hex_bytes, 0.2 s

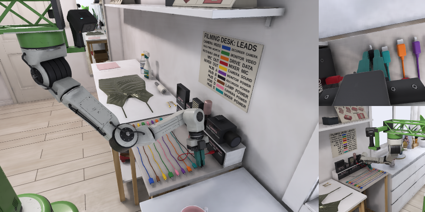R 190 671 662, 14 91 -39, -94 0 -35, 11. Base. Camera 1492, 0 48 88, 100 1 0

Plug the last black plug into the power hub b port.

83283F7967E87FE831FFF800800800
